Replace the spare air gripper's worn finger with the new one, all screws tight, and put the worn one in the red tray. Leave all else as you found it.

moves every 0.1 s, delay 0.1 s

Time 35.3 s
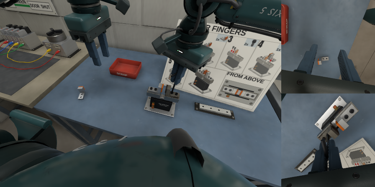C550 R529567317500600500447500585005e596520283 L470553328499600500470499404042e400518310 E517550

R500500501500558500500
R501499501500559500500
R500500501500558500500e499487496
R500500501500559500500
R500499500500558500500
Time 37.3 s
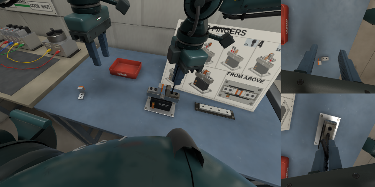C550 R531569318500600500517500401005e592499276 L470553328499600500470499404042e400518310 E517550

hold
hold
R500502500499475500500e501504502
R500503501499450500500
R499503501500442500500
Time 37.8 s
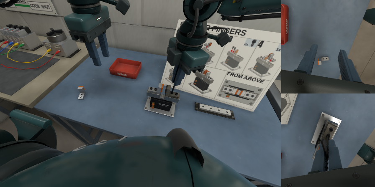C550 R531569318500600500542500409005e592500276 L470553328499600500470499404042e400518310 E517550

R499503501500441500500
R499503500500441500500
R499503500500441500500
R499503500500440500500
R499503500499440500500
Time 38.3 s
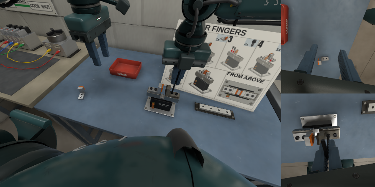C550 R530569319501600501600499496005e594508280 L470553328499600500470499404042e400518310 E517550

R499503500499440501500e502511504
R499503499499441501500
R499504499500441500500
R499504499500441500500
R500503498499440500500
